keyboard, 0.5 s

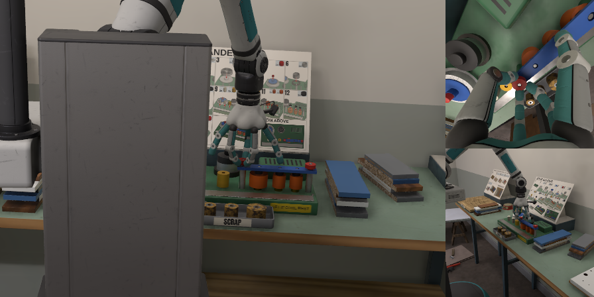R 84 565 1679, 0 100 0, -21 0 -98, 22, tips 0 -18 146, 90 -29 145, 11 16 146, -12 16 146, -91 -29 144. Base. Camera 646, 2 31 95, 100 -5 0

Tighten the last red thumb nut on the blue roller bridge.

> e1 z2 thumb 0 -16 8 middle 10 8 6 ring -9 13 7 little 1 0 1
